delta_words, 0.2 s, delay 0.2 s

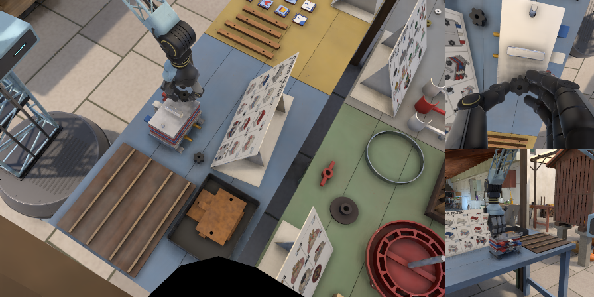R -107 1075 701, 0 100 0, -91 0 42, 35, tips 0 -30 176, 30 19 177, 0 28 179, -30 20 176. Base. Camera 1222, 3 91 41, 100 -3 0

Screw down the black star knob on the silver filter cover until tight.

R left 1 up 6 away 2 ccw 39 open 8t500494500i500509501m500505500r500508501 B500500500
